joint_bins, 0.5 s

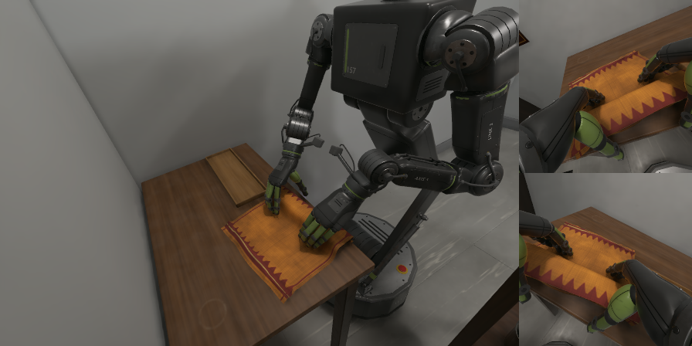R joints 13 13 -48 115 2 -75 54, 384 31 20, -3 31 -95, 99 11 0, 96, tips 15 -12 123, 21 106 124, 4 106 125, -12 107 121, -28 104 102. L joints -12 14 -9 129 11 -73 29, 370 152 20, 3 -30 -95, -99 -11 0, 96, tips 15 12 123, 21 -106 124, 4 -107 125, -12 -107 122, -27 -102 104. Torso joints 450. Base. Camera 652 504 549, -29 -75 -60, -88 45 -14

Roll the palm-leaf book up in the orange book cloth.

129 127 128 124 129 131 127 255 128 128 128 128 128 128 128 128 128 128 128 128 128 128 128 132 128 128 122 129 129 127 255 128 128 128 128 128 128 128 128 128 128 128 128 128 128 128 128 128 128 128
